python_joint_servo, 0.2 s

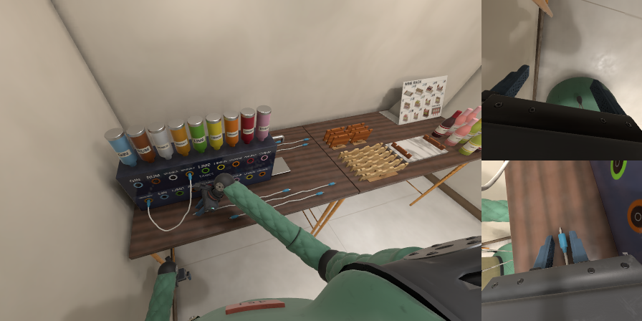R joints 11 17 -35 106 52 -78 -49, 600 48 833, 1 64 -77, 100 -2 0, 28. L joints -12 5 -7 79 4 -66 6, 440 242 429, 0 0 -100, 0 -100 0, 110. Torso joints 857. Base. Camera 135 -22 1617, 66 -19 -72, -28 -96 0
right.servo_j([0.199, 0.303, -0.607, 1.853, 0.904, -1.368, -0.863])
right.gripper.move(0.028)
left.servo_j([-0.206, 0.089, -0.116, 1.377, 0.067, -1.160, 0.106])
left.gripper.move(0.110)
torso.move(0.857)
base.move(0.000, 0.000, 0.000)

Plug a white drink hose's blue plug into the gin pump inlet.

right.servo_j([0.193, 0.296, -0.600, 1.842, 0.899, -1.367, -0.876])
right.gripper.move(0.027)
left.servo_j([-0.207, 0.089, -0.116, 1.379, 0.067, -1.161, 0.106])
